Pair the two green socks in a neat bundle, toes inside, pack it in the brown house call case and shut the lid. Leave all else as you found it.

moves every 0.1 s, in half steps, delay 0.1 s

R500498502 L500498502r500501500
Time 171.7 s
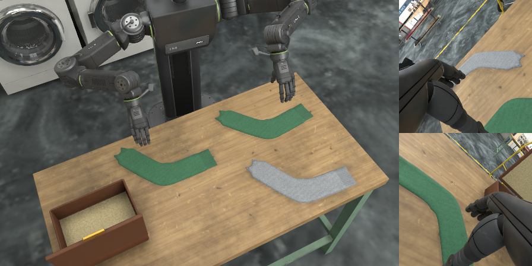C554 R441796467500600501529501404081t513490603i518589604m503589605r489590602l476588586e368771523 L564771494499600500470500595081t513510603i518411604m503411605r489410602l476412586e594736582

R511498509500496500500i500499500m500499500r500499500 L504500503500506500500i500501500m500501500
R529498518500492500500e512496486 L509502509500514500500
R548500528500486500500t500505501i500498501m500498500r500498500l500499501e519498479 L518506512500522500500t500495501i500502501m500502500r500501500l500501501
R561500534500482500500t500501500m500499500r500499500l500499500e523492475 L522508515500526500500t500499500m500501500l500501500
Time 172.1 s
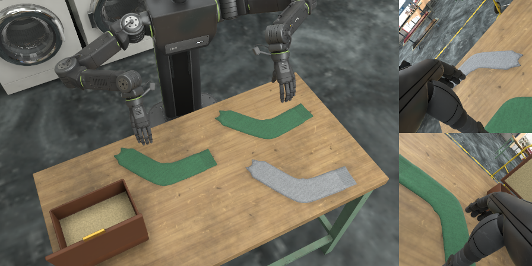C554 R443796469500600501532501405081t513490603i518588604m503589605r489589602l476588586e368771523 L565771494499600500475500597081t513510603i518412604m503411605r489411602l476412586e594737582

R570500539500478500500t500502501i500497501m500497500r500498500l500498501e528486470 L526512517500530500500t500498501i500503501m500503500r500502500l500502501
R574502543500476500500i500499500m500499500r500499500l500501499e530476468 L529516518498534500500i500501500m500501500r500501500l500499500
R580502544500476500500t500504501r500498500l500498501e538474463 L529522518498538500500t500496501r500503500l500502501
R585502545500474498500t500502500i500499500m500499500r500499500l500501500e541474462 L531528520500540500500t500498500i500501500m500501500r500501500l501500500
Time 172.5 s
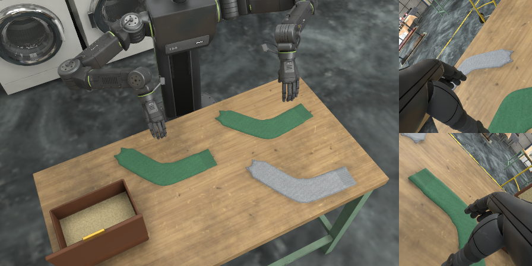C554 R456797475500600501544501410081t513493604i518585605m503587605r490587602l476587586e373769518 L570773497500600500493500600081t513507604i518415605m503413605r490413602l476413586e597741587

R589504547500474498500t500502500m500499500r500497500l500497502e551472459 L533534522500540500500t500498500m500501500r500503500l500502501
R589506549500472498500t500512502i500492502m500496501r500495500l500495503e555468459 L535538522500542500500t500488502i500508502m500504501r500505500l500503501
R591508549500472500500t500503500i500497500m500497500r500498500l501500500e561460460 L535542522500542500500t500497500i500503500m500503500r500502500l500502501e508524515
R593510548500472500500t500504500i500498500m500499500r500496500l500498501e568452461 L535548522500544500500t500496500i500502500m500501500r500504500l500502501e509528519
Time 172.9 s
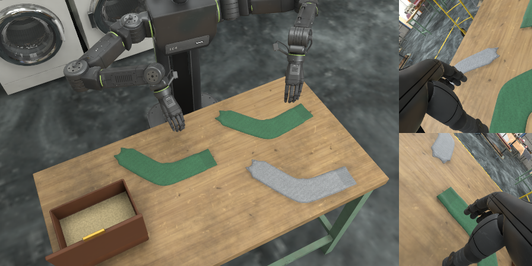C554 R471798483500600500558500419069t513500606i518581606m503584606r490583602l476583589e381764511 L576780500500600500519500598070t513500606i518419606m503416606r490418602l477419589e600746593

R595512548500470500500t500514500i500494501m500496500l500497501e576456462 L535552522500544500500t500486500i500506501m500504500
R593516548500472498500t500499500i500500499m500498500r500498500l500498501 L537556521500544500500t500501500i500500499m500502500l499501501
R593516546502472498500t500498499i500499499m500496500r500497500l500498501 L535556522500544500500t500502499i500501499m500504500r500503500l500502501
R591518545502472498500t500495499i500500499m500496500r500496500l500497502 L533558520500544500500t500505499i500500499m500504500r500503500l500502501
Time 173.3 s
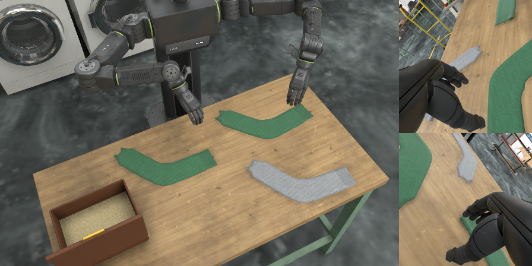C554 R488800491499600500571501430061t513505606i518578606m503581606r490580602l476581589e394757504 L583789503499600500544500590062t513495606i518422606m503419606r490420602l477421590e601752596

R588518543500472498500t500500499i500496500m500495500r500496500l500497501 L531558520500542500500t500500499i500504500m500505500r500504500l500503501
R584520540500474498500i500499500m500499500r500497500l500496501 L531558520500540500500i500501500m500501500r500503500e501514492
R578522538500476498500t500514500i500493501m500497500r500497500l500497501 L529556518500538500500t500486500i500507501m500503500r500504500l500503501
R573530535500478498500t500502500i500498500l500497501 L526558517500536498500t500498500i500502500
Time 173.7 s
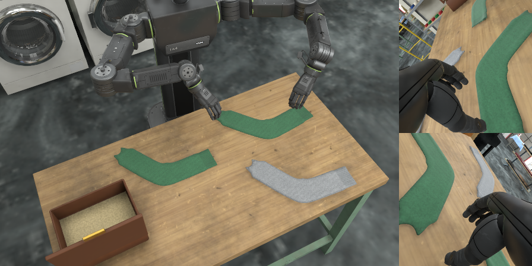C554 R504804498499600501582501442060t513504604i518576605m503577606r490575602l477577591e408758499 L589799506499600500565500576060t513496604i518424605m503423606r490425602l477424591e601756596

R567540532500480498500t500501500i500497500m500495500r500497500l500497501 L524560515500534498500t500499500i500503500m500505500r500503500l500503500
R560548526500482498500t500500499i500502500m500499500r500497500 L524560513500530500500t500500499i500498500m500501500r500502500
R551552524500484500500t501515499i500496500m500497500r500497500l500497500 L522558513500528500500t501485499i500504500m500503500r500502500l500502500
R545550520500484500500t500501500i500499500m500497500 L518556512500524500500t500499500i500501500m500503500
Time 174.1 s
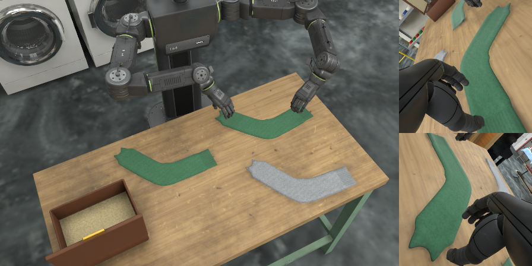C554 R516811504499600501588501453051t513510604i518573606m503573606r490572602l476573592e420762497 L594810509499600500579500561051t513490604i518427606m503427606r490428602l477427592e601759594

R532538516500488498500t500496500i500498499 L511542511500518498500t500504500i500502499r500501500
R517520510i500499499 Lt499507500i500501499
Ri500499500 L501506504i500501500
hold
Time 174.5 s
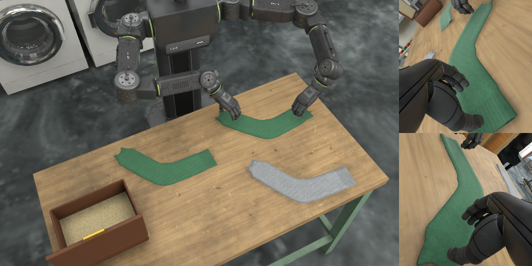C554 R522817506499600501591501459048t513509604i518570605m504570606r490570602l476571592e427766497 L596817510499600500585500553048t513490604i518430605m504430606r490429602l477428592e601762591

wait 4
R496498501 L496496502
hold
L496496502
hold
hold
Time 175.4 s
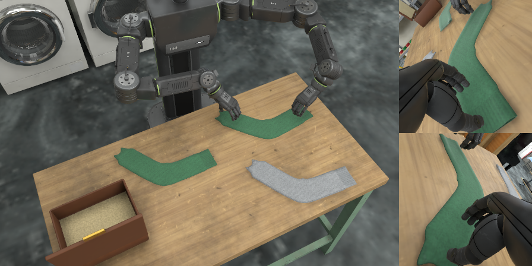C554 R522817506500600501591500459049t513509604i518570606m504570606r490570602l476571592e427766497 L596817510500600500585500553048t512491604i518430606m504430606r490429602l477428592e601762592

R496510502500500498500 L498510500498500502500
R494524503498500496500 L498520502499500504500
R494532503498500496500 L498530502499500504500
R496532502 L498530500498500502500
R498524500 L498524500
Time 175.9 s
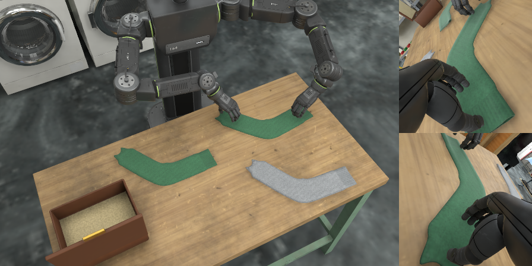C554 R521820506501600500591499459049t513509604i518570606m504570606r490570602l476571592e426769497 L596820510498600500585502553048t512491604i518430606m504430606r490429602l477428592e601763591

R498518502 L498518500
R498510500 L498510502
R498506502
hold
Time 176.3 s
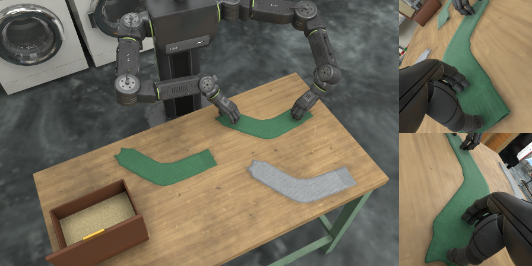C554 R521824506502600499591498459049t513509604i518570606m504570606r490570602l476571592e426771498 L596824510497600499585503553048t512491604i518430606m504430606r490429602l477428592e601765591

L496500501
R498500500t500503501i500498500m500497500r500497500l500497500 Lt500497501i500502500m500503500r500503500l500502500
Rt500505500i500496500m500495500r500495500l500495500 Lt500495500i500504500m500505500r500505500l500505500
Rt500505500i500496500m500495500r500495500 Li500504500m500505500r500505500
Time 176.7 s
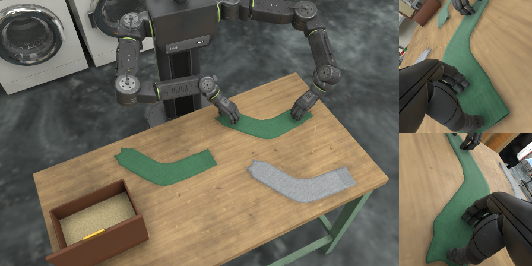C554 R521824506502600499591498459047t513509605i518569606m503569606r490569602l476569592e426771498 L596824510498600499585502553047t512491605i518431606m504431606r490431602l477430592e601765591

Rt500501500i500499500m500499500r500496500l500497500 Lt500499500i500501500m500501500r500504500l500503500
Rt501518497i500491499m500495499r500495500l500496500 Lt501483497i500509498m500505498r500506500l500505500
Rt503535489i500481496m500490497l500496500 Lt503466489i500518496m500510497l500505500
Rt505544479i499474492m500485495r500495500l501495500 Lt505456480i499525493m500515496r500505500l500505500
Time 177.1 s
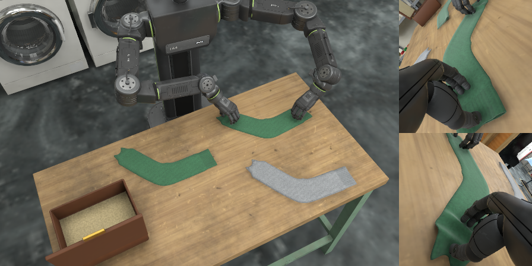C554 R521824506502600499591498459029t513521603i518562605m504564605r490563602l476564592e426771498 L596824510498600499585502553029t513479603i518439604m504437604r490438602l477436592e601765591

Rt504531482i499479492m500486496r500493500l501493500 Lt505468483i499520494m500514497r500506500l500506500
Rt502516491i500484494m500489498r500492500l500492500 L498498502t503483491i500516495m500511498r500508500l500508500
Rt503515492i500482493m500493499r500493500l500493500 Lt503485491i500519493m500508499r500508500l500508500
Rt503516490i499480492m500494499r500494500l500494500 Lt503483489i499521491m500508498r500507500l500507500
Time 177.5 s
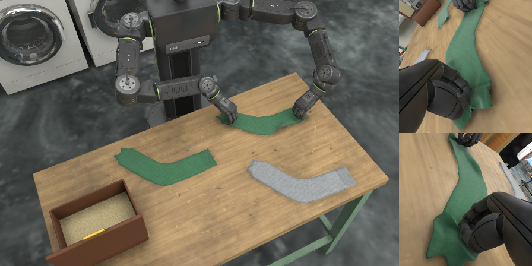C554 R521825506502600499591498459000t515546595i518552603m503548601r490554602l477556592e426771498 L596824510497600499585503553000t515455596i518448604m503451602r490446602l477444592e601765591

Rt503517489i499479491m500494499r500494500l500495500 Lt503481488i498522491m501509498r500506500l500506500
Ri497480491m501494499r500495500l500495500 Li498523490m501508497
Rt503509495i497491497m501495499r500495500l500495500 Lt502480486i497524489m501509496r500504500l500504500
Rt500477513i499512506m500505504r500498500l500498500 Lt502479485i497525489m500509496r500504500l500503500
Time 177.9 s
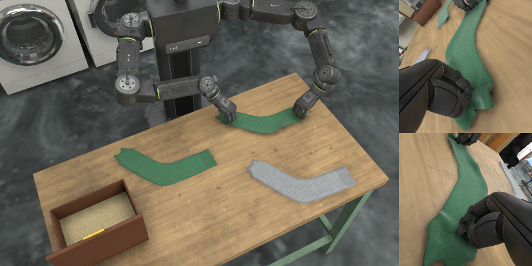C554 R521825506502600499591498459000t513555591i518538599m504543601r490547602l477549592e426771498 L596824510497600499585503553000t516455597i519449605m504454603r490453602l477451592e601765591

Rt500481513i500508505m500502504r500494500l500495500 Lt503479485i498525488l500503500
Ri500504504m500500503r500494500l500495500 Li498527487m500509496r500502500
Rt501484510m500498502r500494499l501495500 Lt503478484r500502500l500502500
Rt501485509i499497501m500496501r500496499l501496500
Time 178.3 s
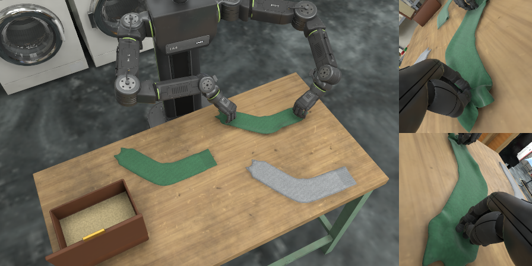C554 R521824506502600499591498459000t512553596i518545605m503543605r490541603l476543592e426771498 L596824510497600499585503553000t516454597i518448606m503457603r490456602l477455592e601765591

Rt501487508i499495499m500495500 Lm501508496
Rt501489506i499493498r500499500l500498500 Li497528487l500501500
Rt502497501i498491497m501495497 Lr500501500
Rt504516491i497481491m502489494 Lt503478483
